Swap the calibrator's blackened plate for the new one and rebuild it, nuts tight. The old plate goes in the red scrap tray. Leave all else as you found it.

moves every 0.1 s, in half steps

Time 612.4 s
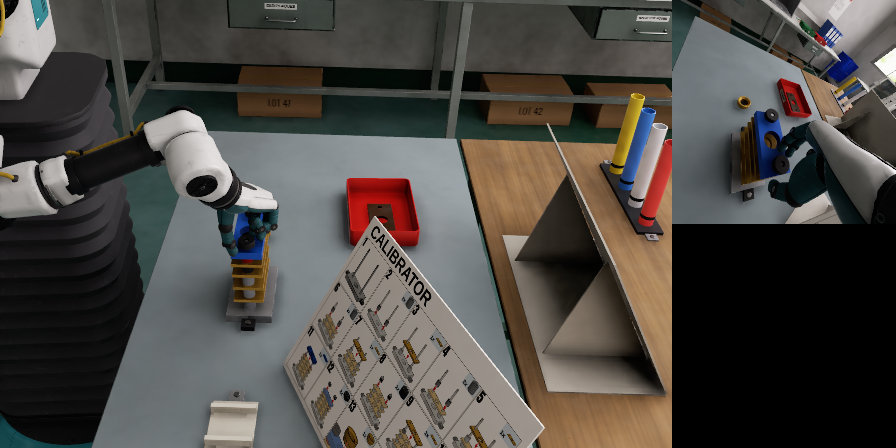C535 R468680492500600500553500585042t515518624i524575626m507575625r490541566l479539560e379644469

R500496504500428500500
R499496503500434500500
R499496503500444500500
R498496501498458501500
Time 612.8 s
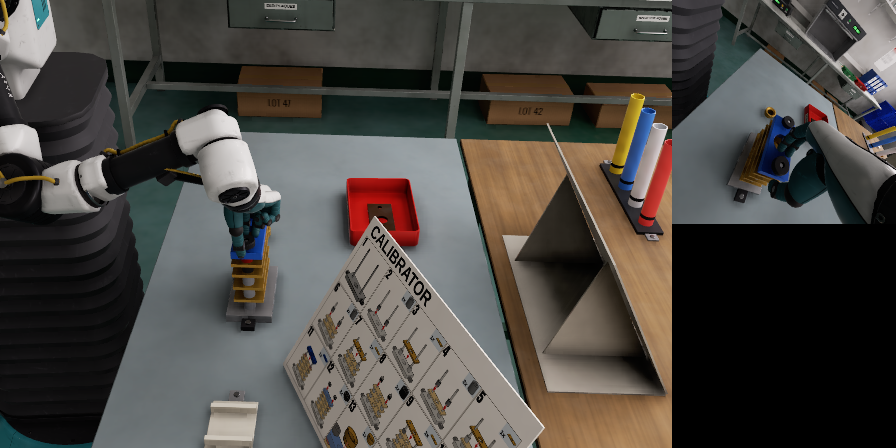C535 R469680492500600501512499599042t515518624i524575626m507575625r490541566l479539560e392647478

R499496503498472501500
hold
R496496502500496500500
hold
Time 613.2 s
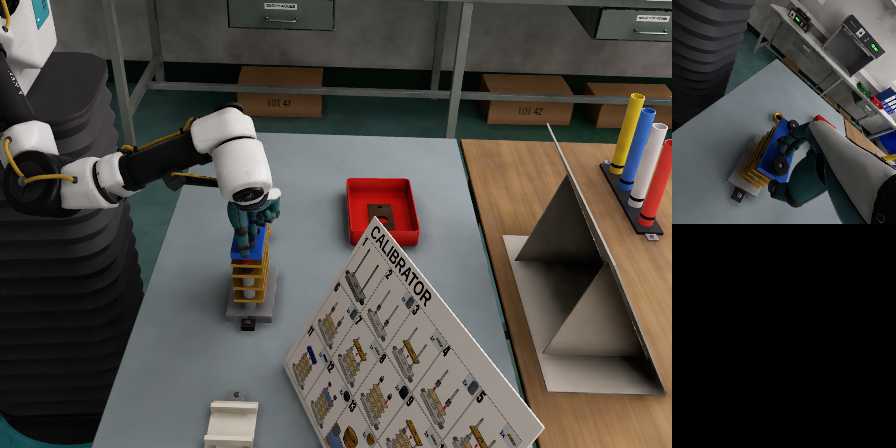C535 R469680492500600500499500600042t515518624i524575626m507575625r490541566l479539560e397648482

hold
hold
Rt500505500i500495500m500496500
hold
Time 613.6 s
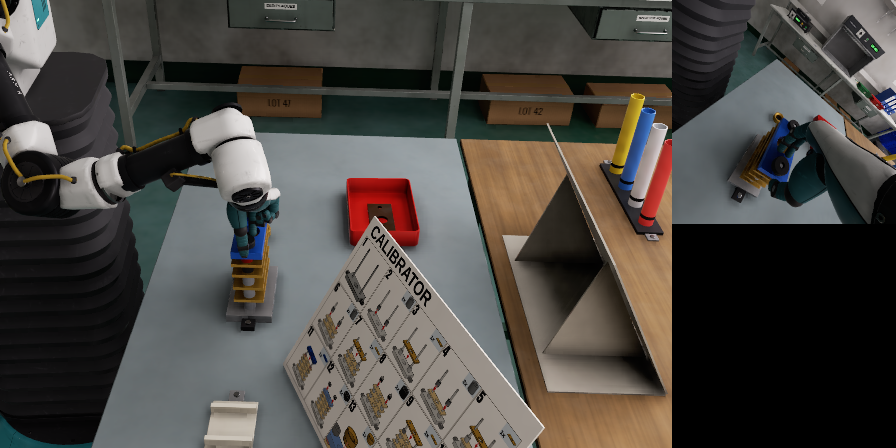C535 R469680492500600500499500600037t515521624i524573626m507573625r490541566l479539560e396648481

Rt500505500i500494500m500496500
Rt500504500i500494500m500496500
Rt500504500i500494500m500496500
Rt500504500i500494500m500496501
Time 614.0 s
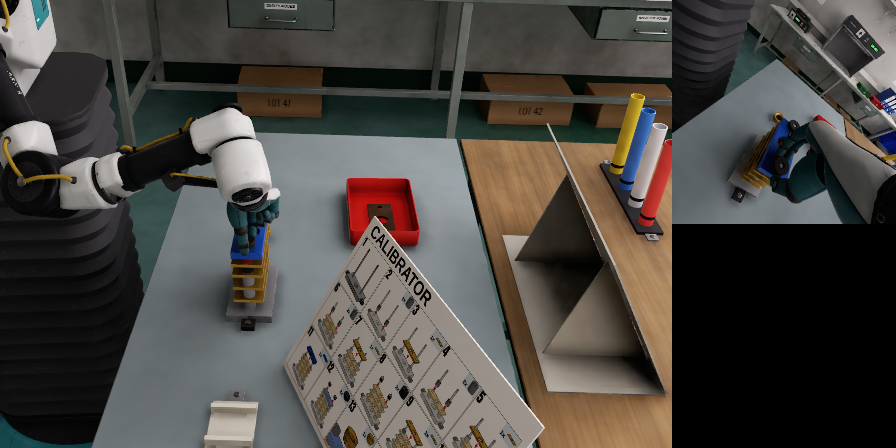C535 R469680492500600500499500600026t515526624i524566626m507568625r490541566l479539560e396648481

Rt500504500i500494500m500496501
Rt500504500i499499500m500495500
Rt499500500m500494500
Rt500507498i499494498m500497498
Rt501517495i499489497m499493497r500500498l500500498
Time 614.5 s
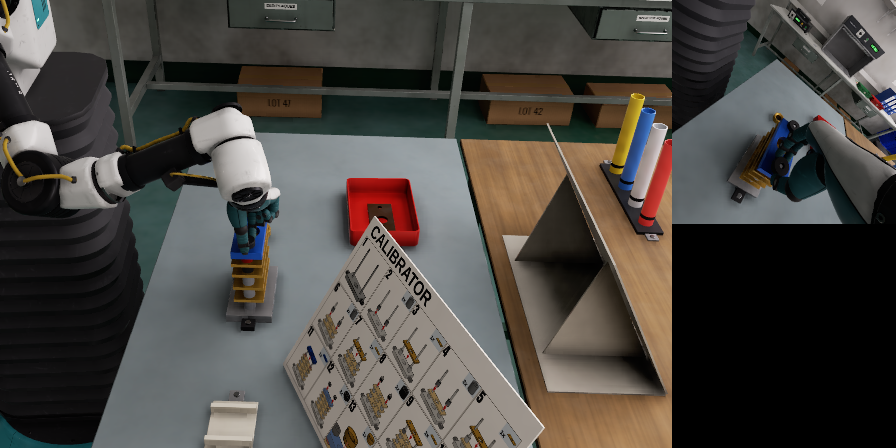C535 R469680492500600500499500600022t515527624i524564626m507565626r490541566l479539560e396648481

Rt502523493i498486496m499490495r500500497
Rt502520494i498488497l501500497
Rt502521493i498487496r500500497
R499496503500502500500t502523492i498486495m500488495r500500497l501501497
R499496503500508500500t502525491i497486495m500487495
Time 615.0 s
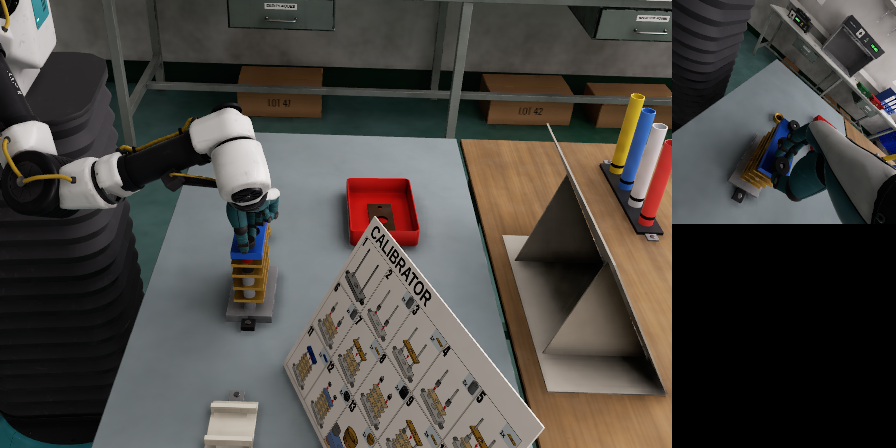C535 R468680492500600500500500600019t515529624i525562626m506565625r490541562l479539556e396648481

R498496501500516500500i497486495r500500497l500500498
R498496501500524500500t502526490l500500498
R500496500500530500500t503527490i497485495m499486494r500501497l500500498
R501496502500538500500l500501498
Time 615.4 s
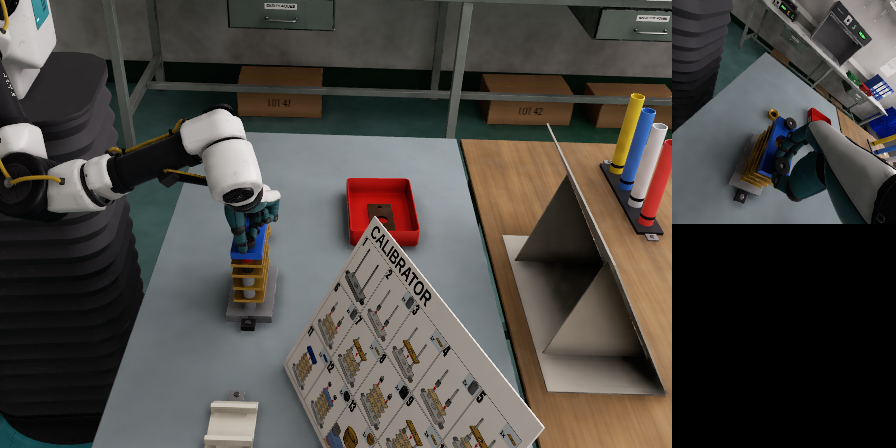C535 R468680492500600501511499599019t515529624i525562626m507565626r490540559l479540554e392647478

R501496502500540500500r500501498
R501496502499542498500
R500496500499542498500r500501499l500501499
R500496500500542500500
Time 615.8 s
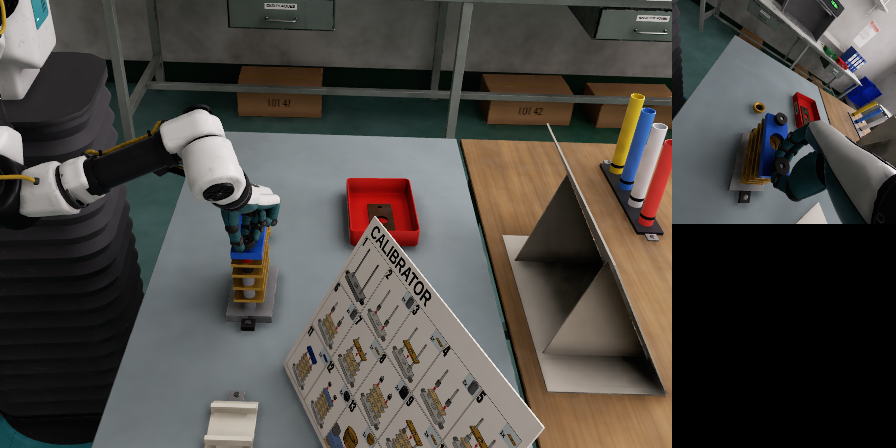C535 R468680492500600500540500592019t516529624i524562626m506565625r490542557l479541552e384646472

R500496500500542500500
R500496500498542501500
R500496500497542499500
R500496500499542498500
